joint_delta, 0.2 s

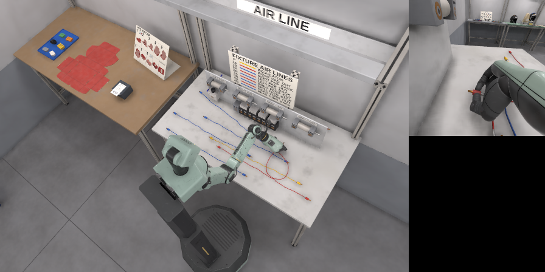R joints -12 23 79 -45 -88 115, 718 -34 20, 49 -7 -87, -13 -99 0, 0, tips 22 41 129, 25 67 131, 8 53 78, -14 51 69. Torso joints 698. Base. Camera -129 -599 1925, 24 46 -86, 73 -67 -15

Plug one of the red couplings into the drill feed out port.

R500500502500499498501t502510495i502490494m500501498r500500499 B500500500
